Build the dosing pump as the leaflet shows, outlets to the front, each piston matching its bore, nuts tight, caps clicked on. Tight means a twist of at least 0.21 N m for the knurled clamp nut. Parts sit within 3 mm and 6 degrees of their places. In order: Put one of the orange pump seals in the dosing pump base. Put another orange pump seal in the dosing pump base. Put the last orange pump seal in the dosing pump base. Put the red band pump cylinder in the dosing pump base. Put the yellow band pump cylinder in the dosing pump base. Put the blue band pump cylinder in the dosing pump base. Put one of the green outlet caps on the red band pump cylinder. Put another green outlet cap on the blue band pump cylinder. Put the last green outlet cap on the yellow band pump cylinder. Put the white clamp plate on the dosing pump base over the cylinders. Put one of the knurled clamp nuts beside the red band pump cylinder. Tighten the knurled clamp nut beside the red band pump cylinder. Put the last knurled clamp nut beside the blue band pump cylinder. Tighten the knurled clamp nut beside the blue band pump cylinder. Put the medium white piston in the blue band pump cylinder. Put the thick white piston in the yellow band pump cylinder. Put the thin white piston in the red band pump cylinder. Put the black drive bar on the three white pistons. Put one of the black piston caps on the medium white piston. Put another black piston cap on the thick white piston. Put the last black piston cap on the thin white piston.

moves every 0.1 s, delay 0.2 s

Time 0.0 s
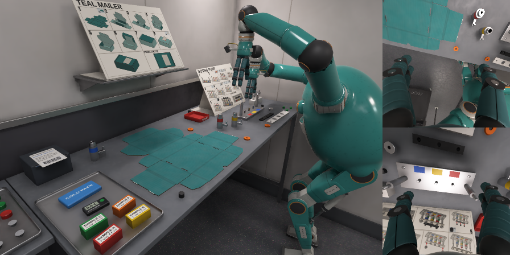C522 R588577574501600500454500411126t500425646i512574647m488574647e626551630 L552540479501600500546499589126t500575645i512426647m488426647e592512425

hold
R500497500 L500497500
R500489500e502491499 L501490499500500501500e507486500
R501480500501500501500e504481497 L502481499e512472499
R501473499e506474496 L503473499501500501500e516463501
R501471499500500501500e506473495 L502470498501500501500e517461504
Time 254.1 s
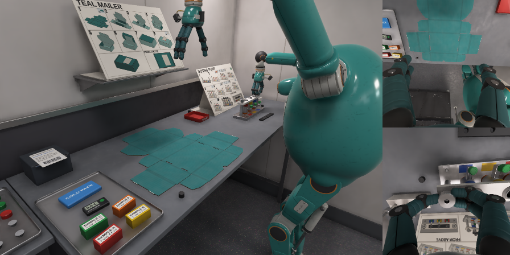C522 R605588605502600500436501423019t500481629i512516629m488518630e679533598 L500513456501600500563499578126t500575645i512426647m488426647e550467402

R497499502501511500500
R497499503500511501500
R497499503500511501500
R497499502500511500500
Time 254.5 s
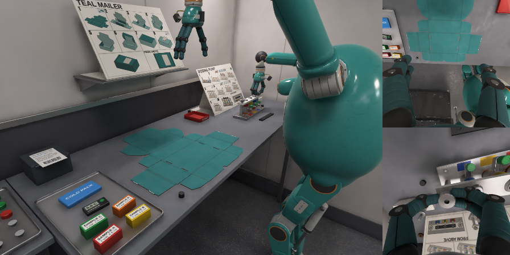C522 R606588605502600501424502435019t500481629i512515629m488518630e679534598 L500513456500600500563499578126t500575645i512426647m488426647e550467402

R497500502501511500500
R497500502501511500500
R498499502501511500500
R498500502500511500500
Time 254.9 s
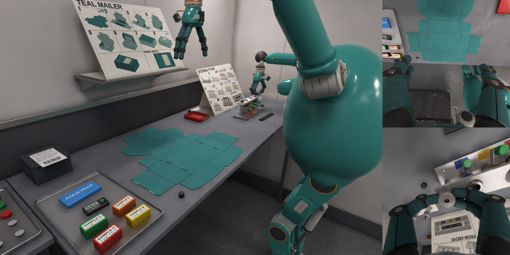C522 R605587605502600500416502446019t500481630i512516629m488518630e679534598 L500513456501600500563499578126t500575645i512426647m488426647e550467402

R498500502500512501500
R498500502501513501500
R498499503501511500500
hold
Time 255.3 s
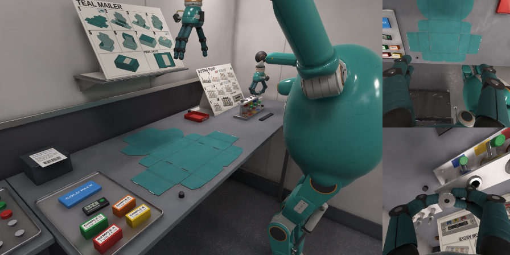C522 R605587605502600500409502458019t500481630i512516629m488518630e679534598 L500513456501600500563499578126t500575645i512426647m488426647e550467402

hold
hold
R498500504500499500500t500513492i500494497m500488495
R498500504500498500500t500505498i500498499m500496499
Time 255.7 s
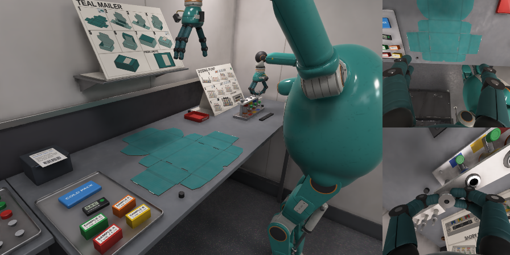C522 R605587605502600500406502466019t500481630i512515629m488519630e679534598 L500513456501600500563499578126t500575645i512426647m488426647e550467402

R498499504500497500500t500499500i500501500m500501500
R498498504500497500500t500498500i500502500m500502500
R498489503t500497500i500503500m500503500
R498481503t500496500i500504500m500504500
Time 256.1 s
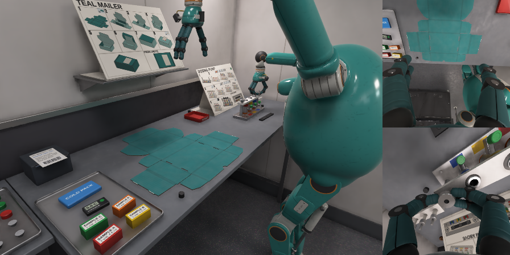C522 R605587605502600500408502462021t500480630i512516629m488520631e679534598 L500513456501600500563499578126t500575645i512426647m488426647e550467402

R498483502500500501500t500492500i500509499m500506500
Rt500494500m500505500
Rt500497499
hold
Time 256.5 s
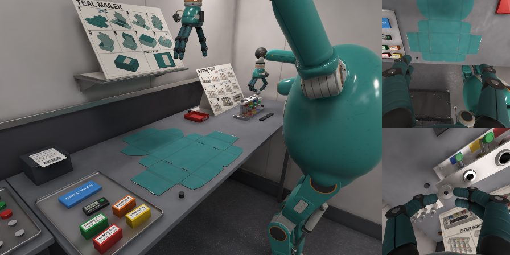C522 R605582606501600501408502460031t500475630i512521630m488524631e678532598 L500513456501600500563499578126t500575645i512426647m488426647e550467402

Ri500501501
hold
R501499500500499500500t500503501i500497501m500498500
R502493504500493500500t500505499i500498499m500497499
R503488510500485500500t500502500i500497500m500498500
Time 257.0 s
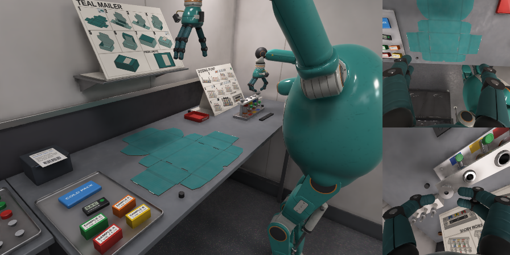C522 R605582606501600500408501460039t500472629i512528631m488527631e678532598 L500513456501600500563499578126t500575645i512426647m488426647e550467402

R504491516500475500500t500503499i500497499m500497499
R505498520499467499500t500499500i500499500m500499500
R506502523499463499500t500502499i500497499m500497499
R506502524499463500500t500499500i500501500m500501500
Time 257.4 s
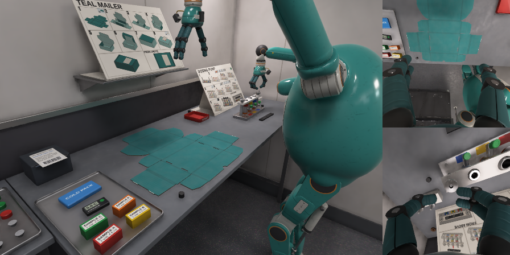C522 R606578610501600501419501441033t500475629i512525630m488525630e679530598 L500513456501600500563499578126t500575645i512426647m488426647e550467402

R507502523499463500500t500499501
R507502523500462500500i500501501
R506502523500462500500
R506502523499463500500
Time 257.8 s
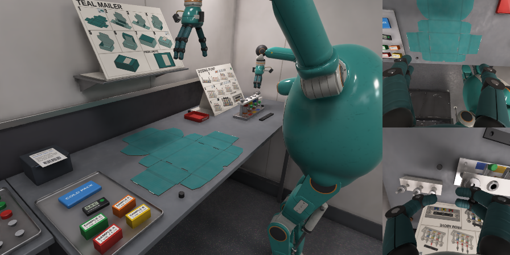C522 R608579619501600500455501411031t500475629i512524630m488523630e680529598 L500513456501600500563499578126t500575645i512426647m488426647e550467402

R505501523499463500500
R506501523500462500500
R506502522500462500500
R506504521500465500500
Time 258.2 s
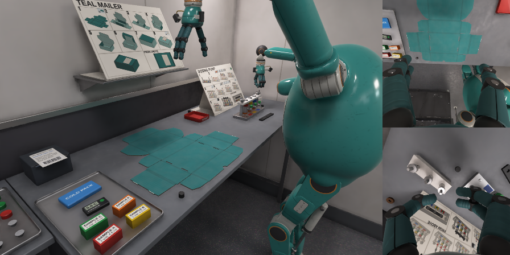C522 R611580630500600500517500401033t500474630i512524631m488525630e679529598 L500513456501600500563499578126t500575645i512426647m488426647e550467402

R504509516500474500500
R502513510500484500500
R501509504
R501503501
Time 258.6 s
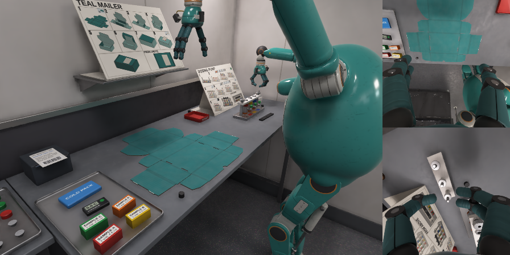C522 R614582638500600500559500419033t500474630i512524631m488525630e677530598 L500513456501600500563499578126t500575645i512426647m488426647e550467402

R500500500
hold
hold
R498509502
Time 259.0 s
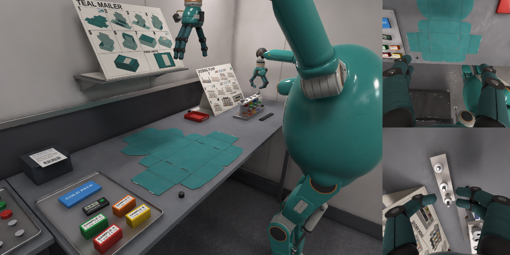C522 R614585640500600500566501425033t500474630i512524631m488525630e677531598 L500513456501600500563499578126t500575645i512426647m488426647e550467402

R497518503500499499500
R498522502
R499521501
R500517501
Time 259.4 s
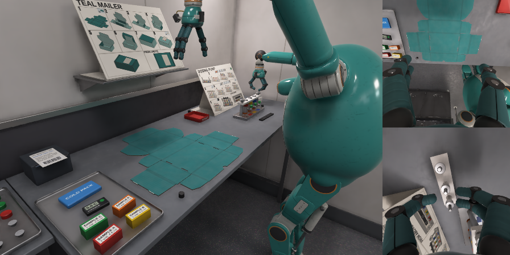C522 R613590641500600500566500425033t500474630i512524631m488525630e675533598 L500513456501600500563499578126t500575645i512426647m488426647e550467402

R500513500t500505500i500496500m500496501
R500508500t500506500i500495500
R500504500i500495500m500495501
Rt500503500i500495500m500495500
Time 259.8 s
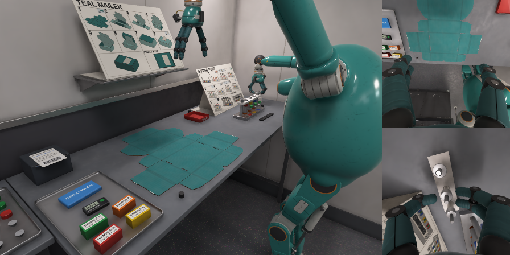C522 R613597641500600500566500425030t500476630i512523631m488523631e675536598 L500513456501600500563499578126t500575645i512426647m488426647e550467402

Rt500502500i500495500m500495500
Rt500502500i500495500m500494500
Rt500503500i500495500m500495500
Rt500503500i500495500m500495500
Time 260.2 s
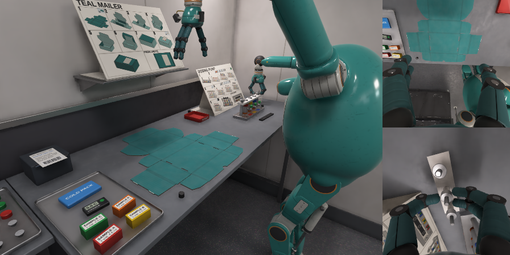C522 R613597641500600500566500425019t500481630i512517631m488517631e675536598 L500513456501600500563499578126t500575645i512426647m488426647e550467402

Rt500504500i500495500m500494500
Rt500499499i500500499
Rt500500499i500498499m500499499
R500499500t500504497i500496497m500497497
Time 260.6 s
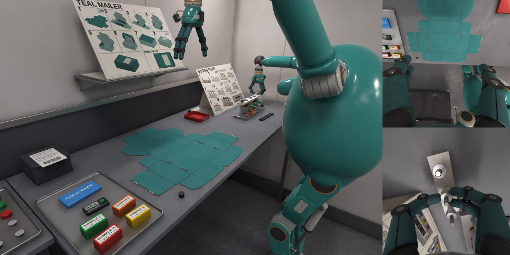C522 R613597641500600500566500425013t500483631i512514632m488512631e675536598 L500513456501600500563499578126t500575645i512426647m488426647e550467402

R500489500t500508496i500494497m500496497
R500477500t500508496i500494497m500495497
R500471500i500493497
R500470500
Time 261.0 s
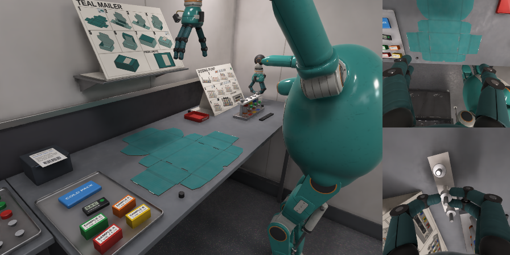C522 R613594641500600500566500425013t500483629i512513631m488511631e675535598 L500513456501600500563499578126t500575645i512426647m488426647e550467402

R499471499
R499471498
R498472495t500507497i500492496m500494497
R497473490t500508496i500491495m500493496
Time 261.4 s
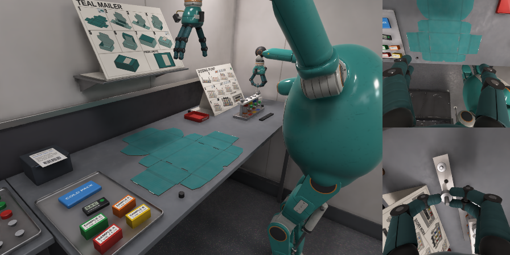C522 R613581641500600500566500425012t500483629i512514631m488512631e675530598 L500513456501600500563499578126t500575645i512426647m488426647e550467402

R494475482499499500500t500509496i500490495m500492496
R491478473500497500500
R486485462500495500500
R484492454500494500500
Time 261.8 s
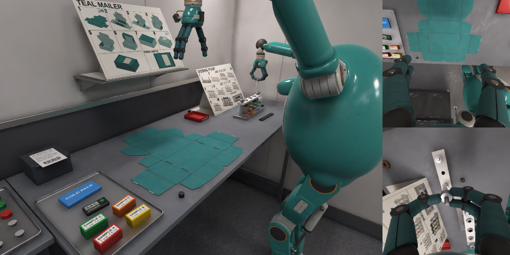C522 R611570635500600500567500426012t500483629i512513631m488511631e675525598 L500513456501600500563499578126t500575645i512426647m488426647e550467402

R482496450499495500500
R482496450499495500500
R482496450500494501500e492494500
R483499452500494501500e491491500
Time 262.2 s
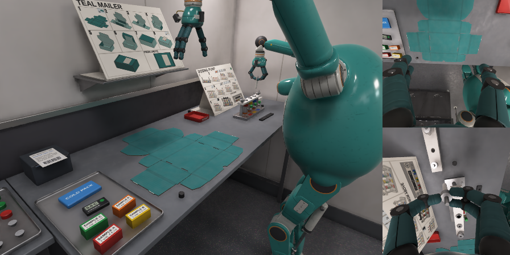C522 R604566615500600501573500432012t500483629i512513631m488511631e676524598 L500513456501600500563499578126t500575645i512426647m488426647e550467402

R487505463499496500500e491497501
R492512476t500508496i500491495m500493496
R496509489499499500500t500507497i500492495m500494496
Rt500506497
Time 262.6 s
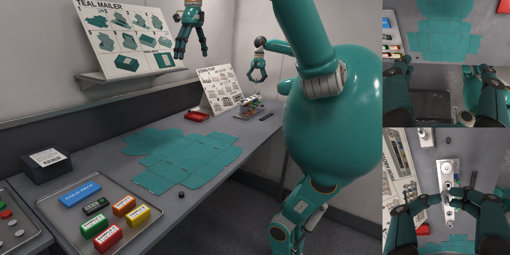C522 R598567596500600501578500437012t500483629i512513631m488511631e672522599 L500513456501600500563499578126t500575645i512426647m488426647e550467402

hold
hold
hold
hold
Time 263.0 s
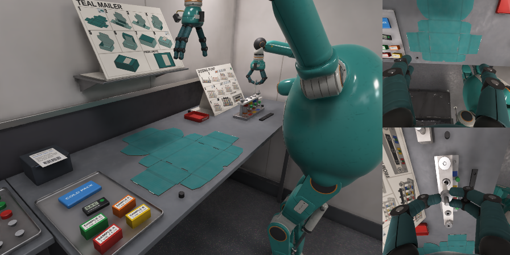C522 R597568595500600500578500437012t500483629i512513631m488511631e671524599 L500513456501600500563499578126t500575645i512426647m488426647e550467402

hold
hold
R500500501
hold
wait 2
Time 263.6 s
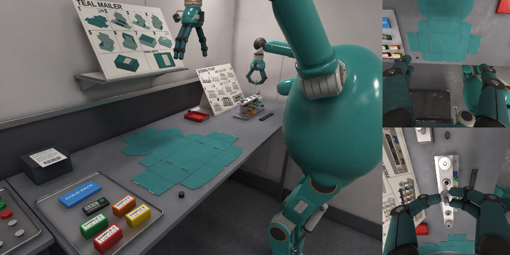C522 R597568595500600500578500437012t500483629i512513631m488511631e671524599 L500513456501600500563499578126t500575645i512426647m488426647e550467402

R500504499498500497500
R499509498496500495500
R499510499497500496500
R500510500
R500511500t500507497
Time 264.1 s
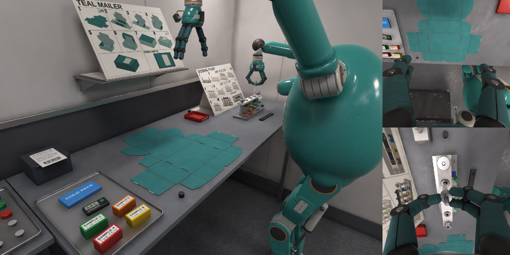C522 R597570595504600497578495438012t500483629i512513631m488511631e669525599 L500513456501600500563499578126t500575645i512426647m488426647e550467402

R500514500t500508497i500491495m500493496
R500515500t500509496i500490494m500492495
R500515500
R500515500
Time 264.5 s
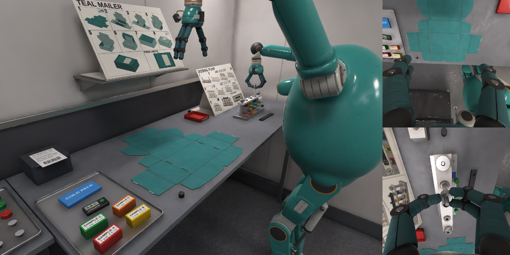C522 R597576595505600496578494438012t500483629i512513631m488511631e668527599 L500513456501600500563499578126t500575645i512426647m488426647e550467402

R500516500t500507497i500491495m500493496
R500516500t500506498i500492496m500494497
R500514500m500494496
R499508500i500492495
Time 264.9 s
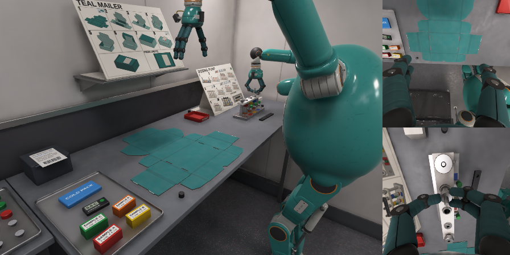C522 R597582595505600496578494438012t500483629i512513631m488511631e669530599 L500513456501600500563499578126t500575645i512426647m488426647e550467402

R500503500
hold
R500501500t500507497
Rt500508497i500491495m500493496
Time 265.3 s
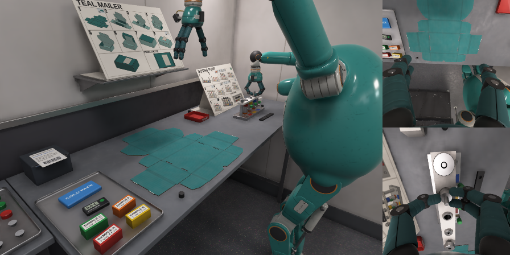C522 R597586595505600496578494438012t500483630i512513631m488511631e669532599 L500513456501600500563499578126t500575645i512426647m488426647e550467402

Rt500509496i500490494m500492495
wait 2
Rt500505498i500495497m500496498
R500500500t500500501i500499500m500499500
Rt500498500i500502500m500502500
R500499500t500497500i500503500m500503500
R500493500t500496500i500504500m500504500
R500485500t500492501i500508500m500510500
R500483500t500495500
R500486499t500498499i500505499
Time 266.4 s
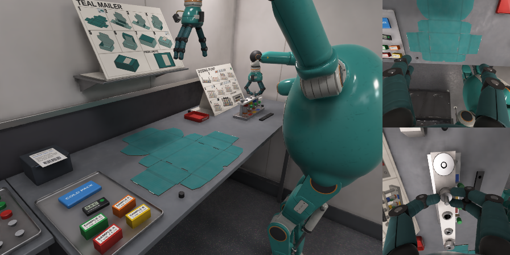C522 R597585595505600496578494438018t500480630i512516631m488514631e669531599 L500513456501600500563499578126t500575645i512426647m488426647e550467402

R500492500t500501499
hold
hold
hold
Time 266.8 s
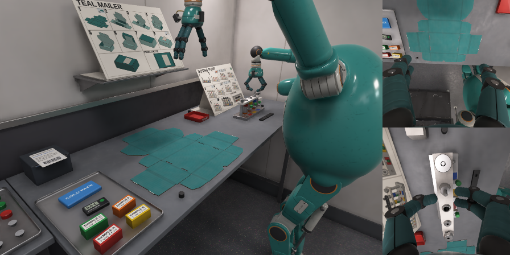C522 R597579594505600497578494438029t500476629i512522631m488522631e669529599 L500513456501600500563499578126t500575645i512426647m488426647e550467402

R501489506t500498500i500502500m500502500
R504480514
R508489527501500501500
R511505537501500502500
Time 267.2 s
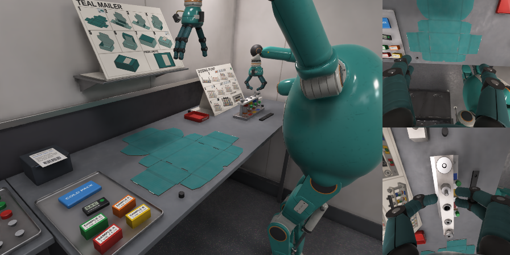C522 R597578595505600496578494438029t500476629i512523630m488523631e669528599 L500513456501600500563499578126t500575645i512426647m488426647e550467402

R512514543501500502500
R512515544502500502500
R512515543
R511514541502500502500
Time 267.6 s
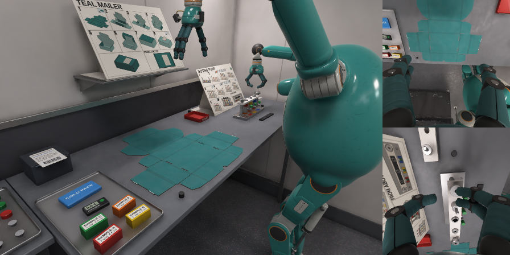C522 R602578613502600498578497437033t500475629i512524631m488524631e673527599 L500513456501600500563499578126t500575645i512426647m488426647e550467402

R510512534
R508509525
R503504513
R501501504
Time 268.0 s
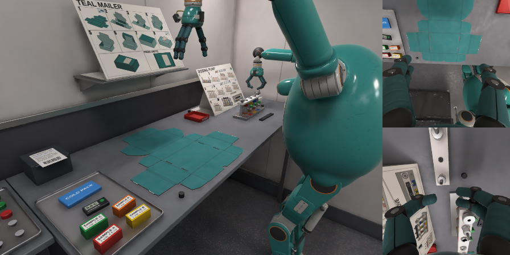C522 R606584629500600499578500437033t500475629i512524631m488524631e675529599 L500513456501600500563499578126t500575645i512426647m488426647e550467402

hold
R500500500
hold
hold
hold
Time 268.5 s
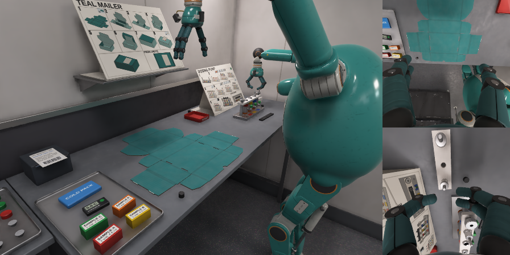C522 R607584631500600500578500437033t500475629i512524631m488524631e675529599 L500513456501600500563499578126t500575645i512426647m488426647e550467402

R499509502
R498519503
R498523502
R499521501500500501500
R500518500
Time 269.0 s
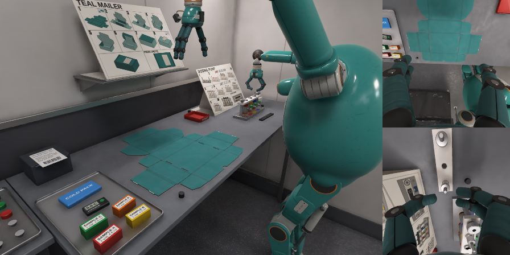C522 R607587632500600500578500437033t500475629i512524631m488524631e674531599 L500513456501600500563499578126t500575645i512426647m488426647e550467402

R500515500t500505500i500496500m500495499
R500509500t500506500i500495500
R500504500i500495500m500495500
Ri500495500m500495500
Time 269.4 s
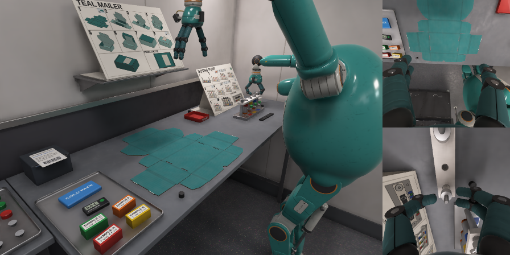C522 R606596632499600500578500437031t500475629i512524631m488524631e674534598 L500513456501600500563499578126t500575645i512426647m488426647e550467402

R500500500t500502500i500495500m500495500
Ri500495500m500495500
Rt500503500i500495500m500495500
Rt500503500i500495500m500495500
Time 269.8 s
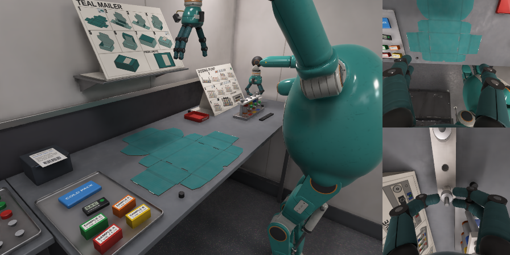C522 R606597632499600500578501437020t500481629i512518631m488517631e674535598 L500513456501600500563499578126t500575645i512426647m488426647e550467402

Rt500504500i500495500m500495500
Rt500498500i500500499m500495500
Rt500502499i500498499m500499499
Rt500506496i500495497m500496497
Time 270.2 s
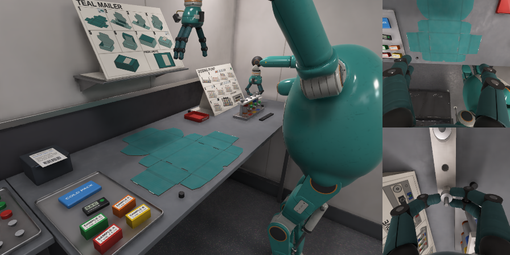C522 R606597632499600500578501437014t500483630i512514631m488513631e674535598 L500513456501600500563499578126t500575645i512426647m488426647e550467402

Rt500508496
R500494500i500494497m500496497
R500483500t500507497i500493497m500494497
R499474500
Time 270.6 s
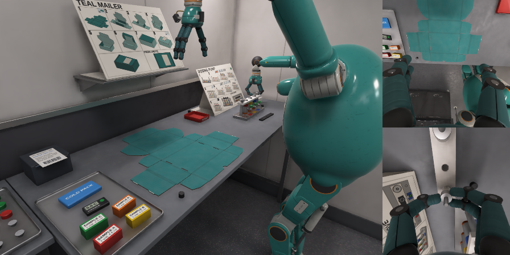C522 R606597632499600500578500437013t500483629i512514631m488512631e674535598 L500513456501600500563499578126t500575645i512426647m488426647e550467402

R499471499
R498472495
R495473488t500508496i500492496m500493496
R491474478t500509495i500491495
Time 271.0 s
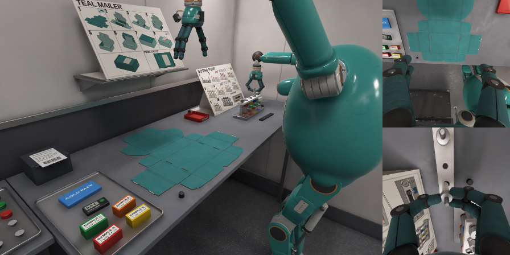C522 R606588632499600500578501437012t500484629i512514631m488512631e674531599 L500513456501600500563499578126t500575645i512426647m488426647e550467402

R487475467m500492495
R485477459
R484477457
R483477457
